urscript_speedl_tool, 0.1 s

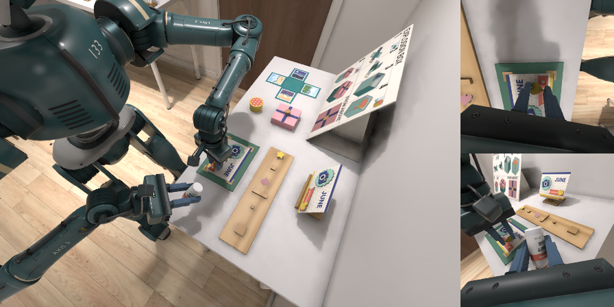R -106 529 215, 85 42 31, 34 0 -94, 29. L -57 588 341, 0 100 0, -71 0 71, 25. Base. Camera 634, -1 84 54, 100 2 0

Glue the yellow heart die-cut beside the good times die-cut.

speedl(in_tool([0.000, 0.000, 0.000, 0.00, 0.00, 0.00]), a=5) # right
rq_move(192) # right
speedl(in_tool([0.014, 0.033, 0.037, 0.00, 0.00, 0.00]), a=5) # left
rq_move(200) # left
set_base([0.000, 0.000, 0.00])
